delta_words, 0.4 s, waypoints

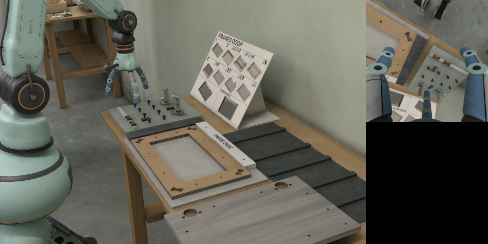R -215 545 1475, 0 100 0, -38 0 93, 142, tips 0 -80 148, 70 40 147, -70 40 147. Base. Camera 699, -2 41 91, 100 5 0

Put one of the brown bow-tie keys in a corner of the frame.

R left 1 down 2 away 3 close 13t500509499i492495500m508495500 B500500500
